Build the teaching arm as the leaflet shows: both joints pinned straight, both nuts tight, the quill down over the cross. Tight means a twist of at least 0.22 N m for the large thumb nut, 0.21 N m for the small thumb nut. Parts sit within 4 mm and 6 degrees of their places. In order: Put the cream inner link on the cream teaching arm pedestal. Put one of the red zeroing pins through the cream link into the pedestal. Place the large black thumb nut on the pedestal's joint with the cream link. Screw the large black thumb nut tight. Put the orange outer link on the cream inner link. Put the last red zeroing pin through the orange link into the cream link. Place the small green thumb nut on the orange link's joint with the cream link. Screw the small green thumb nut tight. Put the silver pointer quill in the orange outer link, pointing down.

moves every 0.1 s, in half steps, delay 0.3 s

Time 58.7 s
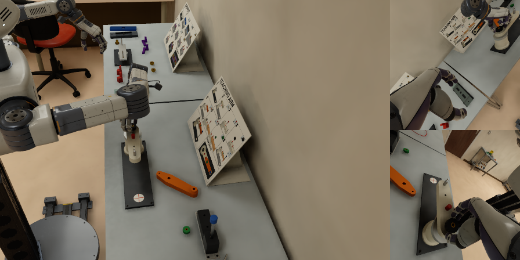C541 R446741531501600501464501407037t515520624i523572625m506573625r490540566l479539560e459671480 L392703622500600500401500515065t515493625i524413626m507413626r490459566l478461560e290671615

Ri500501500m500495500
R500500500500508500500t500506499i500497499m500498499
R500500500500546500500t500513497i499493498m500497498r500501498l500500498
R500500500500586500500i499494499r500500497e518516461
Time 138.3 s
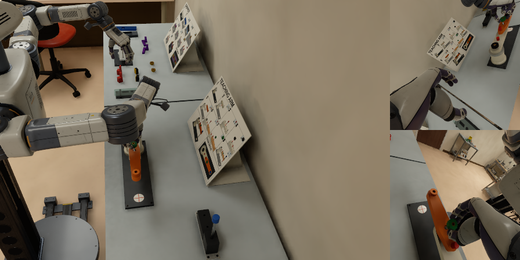C541 R453732495500600497437497423021t515529624i524565625m506564625r490543556l478542551e454664443 L426703604500600500409500540065t515493625i524413626m507413626r490459566l478461560e325671624

R500516500
R501516502
hold
hold
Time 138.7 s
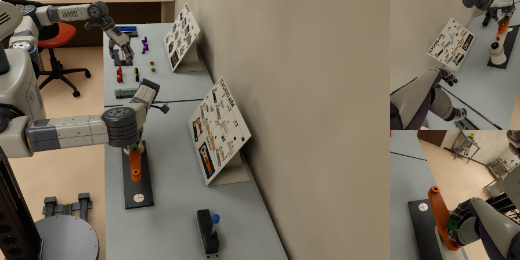C541 R453735495501600499437500423021t515529624i524565625m506564625r490543556l478542551e455666442 L426703604500600500409500540065t515493625i524413626m507413626r490459566l478461560e325671624

hold
R502502501500546500500t501512497i499492498m501495498e502506479
R502502501500594500500t502515496i499491498m500493498e505512453
R502502499500612500500e503510432 Le500500500
R502502499500612500500
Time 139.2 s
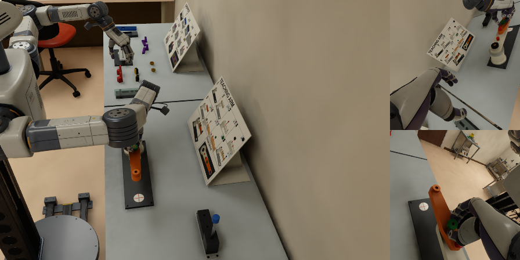C541 R453736495501600499437500423021t515529624i524565625m506563625r490543556l478542551e455667442 L426703604500600500409500540065t515493625i524413626m507413626r490459566l478461560e325671624

R502502499502610499500e494502408
R502502499502610499500 Le500500500
R501500498502612499500
R501502498502612499500
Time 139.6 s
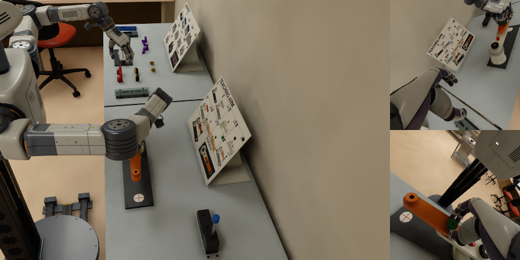C541 R453736495500600498401500487020t515529624i524565625m506563625r490543556l478542551e456669430 L426703604500600500409500540065t515493625i524413626m507413626r490459566l478461560e325671624

R499502498502612501500e471480408
R499502498502608499500
R498502501502590499500e475442457
R498502501502570499500
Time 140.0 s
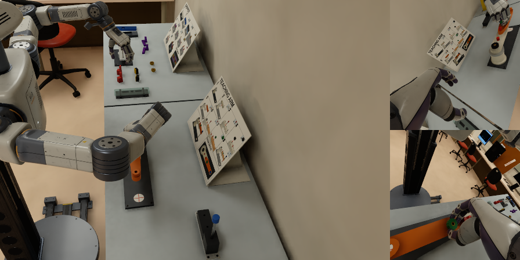C541 R453736495499600498424501565020t515529624i524565625m506562625r490543556l478542551e452667409 L426703604500600500409500540065t515493625i524413626m507413626r490459566l478461560e325671624

R498502501500562500500
R499502502500554500500e485398542
R499502502500538500500t503516495m501496498
R501502502499526498500e487416562
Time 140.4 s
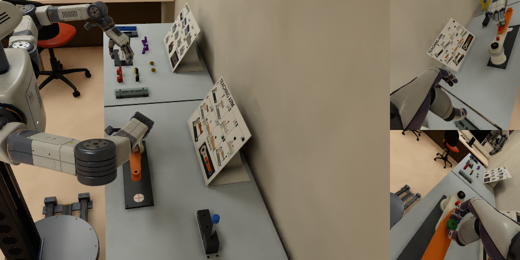C541 R453736495499600500482500598020t515529624i524564625m506562625r490543556l478542551e447655399 L426703604500600500409500540065t515493625i524413626m507413626r490459566l478461560e325670624

R501502502498522499500e486430560
R494502502498518501500e499490511
R496502501498520501500e509554454
R500500500500522500500t506518495e512572442
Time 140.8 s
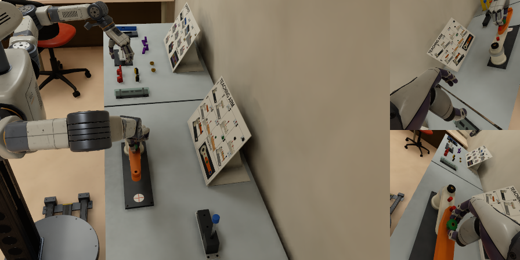C541 R453736496498600501514499599020t514528624i524563625m506561624r490543556l478542551e444637408 L426703604500600500409500540065t515493625i524413626m507413626r490459566l478461560e325670624

R500500500499522498500
R498500501499522498500e506550471
R499502502499522498500e505548476
R499502502498528499500t506517495i498492497e507552481
